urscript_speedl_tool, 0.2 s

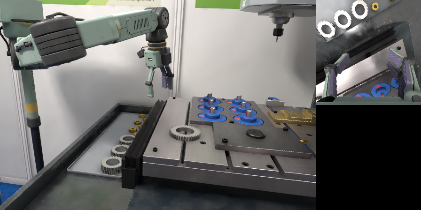R 13 205 856, 9 99 11, 60 -14 79, 89. Base. Camera 1111, 1 29 96, 100 -4 0

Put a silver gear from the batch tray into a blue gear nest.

speedl(in_tool([0.170, -0.165, 0.035, 0.03, 0.17, 0.50]), a=5)
rq_move(65)
set_base([0.000, 0.000, 0.00])
